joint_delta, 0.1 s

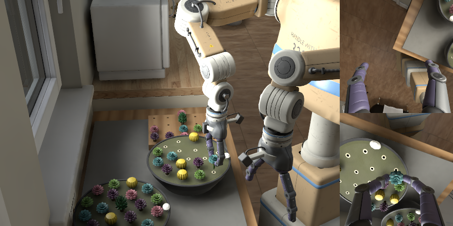R joints 90 7 -113 97 -67 -4 99, 342 -105 145, 1 0 -100, 17 99 0, 26, tips 0 -22 145, 0 21 146. L joints 118 24 -122 96 -68 23 -110, 419 234 299, 0 0 -100, 0 -100 0, 126, tips 0 75 146, 0 -74 147. Torso joints 628. Base. Camera 956 805 982, -39 -76 -53, -88 47 -2

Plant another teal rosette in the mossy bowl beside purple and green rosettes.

R497501498501502496500485t500524489i500464482 B500500500
